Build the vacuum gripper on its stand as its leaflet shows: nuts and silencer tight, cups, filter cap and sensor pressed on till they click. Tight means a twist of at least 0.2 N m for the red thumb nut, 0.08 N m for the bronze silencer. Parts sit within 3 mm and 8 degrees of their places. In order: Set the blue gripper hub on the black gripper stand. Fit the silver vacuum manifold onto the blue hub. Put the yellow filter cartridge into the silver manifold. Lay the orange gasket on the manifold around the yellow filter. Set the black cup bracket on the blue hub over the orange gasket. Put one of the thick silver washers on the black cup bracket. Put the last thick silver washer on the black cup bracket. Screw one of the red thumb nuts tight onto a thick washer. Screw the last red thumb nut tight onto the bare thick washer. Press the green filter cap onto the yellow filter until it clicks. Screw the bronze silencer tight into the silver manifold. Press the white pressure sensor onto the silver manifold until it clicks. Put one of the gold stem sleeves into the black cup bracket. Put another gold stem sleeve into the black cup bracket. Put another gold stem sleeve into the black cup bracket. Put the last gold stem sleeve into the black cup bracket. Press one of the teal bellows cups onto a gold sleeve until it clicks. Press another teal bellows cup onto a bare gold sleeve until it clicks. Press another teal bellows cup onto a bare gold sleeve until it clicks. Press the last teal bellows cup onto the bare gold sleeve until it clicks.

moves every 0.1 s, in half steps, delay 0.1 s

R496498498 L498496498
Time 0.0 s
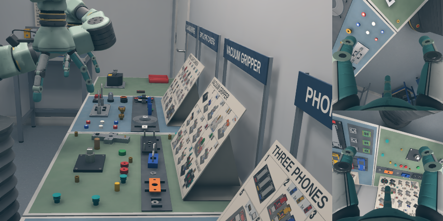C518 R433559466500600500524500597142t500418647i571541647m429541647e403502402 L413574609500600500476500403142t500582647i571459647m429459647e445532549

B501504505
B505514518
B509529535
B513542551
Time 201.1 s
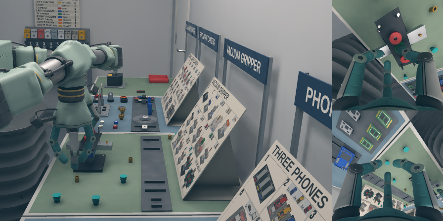C518 R446598452500600501471499596029t500477646i520511646m481512647e423547385 L432607524500600500600500503033t500535648i516490647m483490647e447557591

Lt500503499
L496504502t500504497
L496508502t500504496
L494512502498500504500t500503496
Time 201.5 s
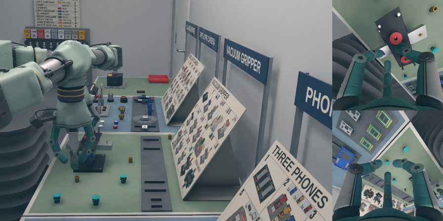C518 R446598452500600501471499596029t500477646i520511646m481512647e423547385 L432607524500600500600500503035t500537644i516490647m483490647e447558591

L494514502t500501498
L494514502t500498502
L498498502500500500500t500497503
hold
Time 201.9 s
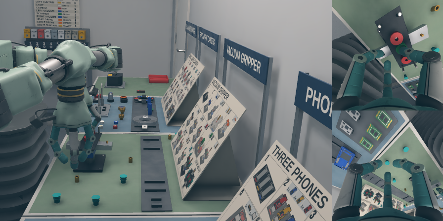C518 R445598452500600501471499596029t500477646i520511646m481512647e423547385 L432608524500600499600500503035t500537644i516490647m483490647e447558592

hold
hold
hold
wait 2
L494506502500502504500
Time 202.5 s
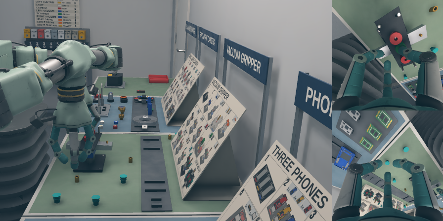C518 R446598452500600501471499596029t500477646i520511646m481512647e423547385 L432607524500600500600500503034t500536645i516490647m483490647e447558591

L494512502
L494516502500502506500
L498498502500500500500
L496498502500500502500
hold
Lt500498501
L496498502
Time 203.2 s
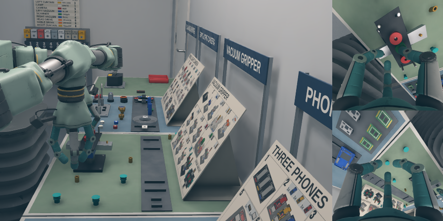C518 R446598452500600501471499596029t500477646i520511646m481512647e423547385 L432607524501600500600499503034t500536645i516490647m483490647e447558591

hold
Lt500497501
L498486506
L501466514500496502500
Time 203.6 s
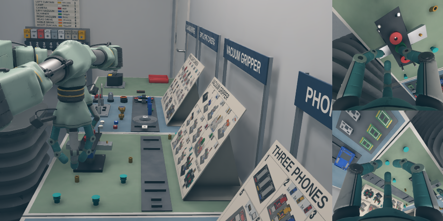C518 R446598452500600501471499596029t500477646i520511646m481512647e423547385 L432607524500600500600500503033t500535647i516490647m483490647e447557592

L508454542500476502500
L519454579500448502500
L527468611500420502500
L529484624502400500500
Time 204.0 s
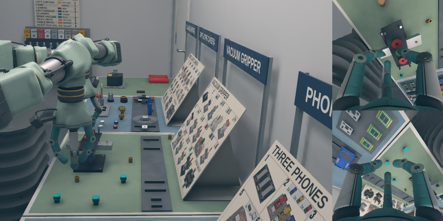C518 R446598452500600501471499596029t500477646i520511646m481512647e423547385 L435600535499600500596501530032t500533647i516490647m483490647e443554601

L529502624502390500500
L527520617502386500500
L522548597502386500500
L514580573502390500500
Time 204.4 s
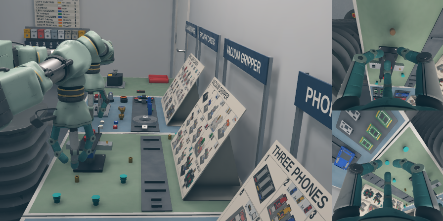C518 R446598452500600501471499596029t500477646i520511646m481512647e423547385 L440604553499600500561501579032t500533647i516490647m483490647e433559619

L507594548502410500500
L502592526502436500500
L499566510502462500500
L498538502
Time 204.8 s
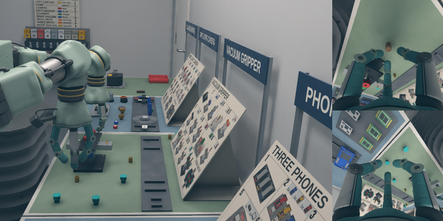C518 R446598452500600501471499596029t500477646i520511646m481512647e423547385 L441618557498600500530500595032t500533647i516490647m483490647e428571625

hold
hold
hold
Lt500497499i503499500m498499500
Lt500492499i505497500m495498500
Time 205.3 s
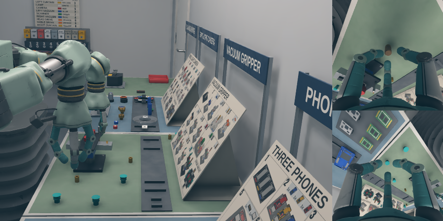C518 R446598452500600501471499596029t500477646i520511646m481512647e423547385 L440619557499600500528500596032t500532647i517490647m483490647e427572624

Lt500492500m496498500
hold
Lm499499500
hold
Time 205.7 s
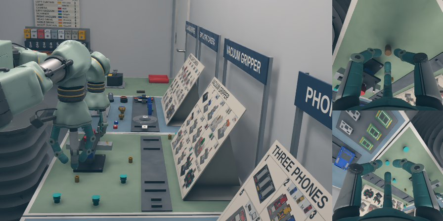C518 R446598452500600501471499596029t500477646i520511646m481512647e423547385 L441619557499600500529500596033t500524647i521487647m479488647e427572624

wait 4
L500510500500500498500t500499500i499501500m501501500
L500524500
L500538500500500496500t500499500
L498542500
L500536500
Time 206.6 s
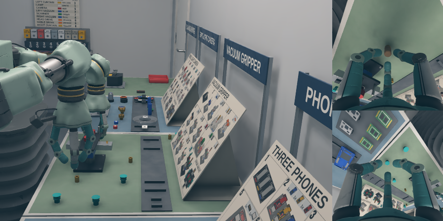C518 R446598452500600501471499596029t500477646i520511646m481512647e423547385 L441623557500600500529500596031t500523647i520488647m480489647e427575625

L498526500
L498516500
hold
hold
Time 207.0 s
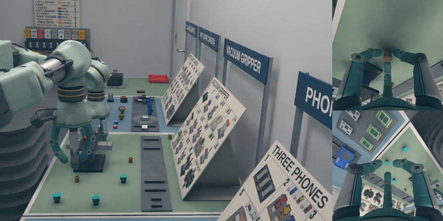C518 R446598452500600501471499596029t500477646i520511646m481512647e423547385 L441627557500600500529500596031t500523647i520488647m480489647e426578625

hold
hold
Lt500494500i495503500m505502500
hold
Lt500494500i495503500m505503500
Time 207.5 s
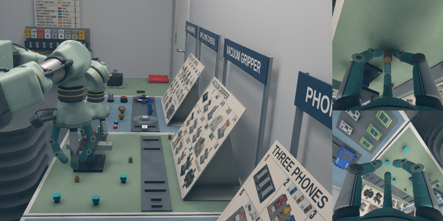C518 R446598452500600501471499596029t500477646i520511646m481512647e423547385 L441627557500600500529500596023t500519647i517490647m483490647e426578625

Lt500494500i495503500m505503500
Lt500494500i495503500m505503500
Lt500499500i497502500m501501500
Lt500495497i494504496m506504496
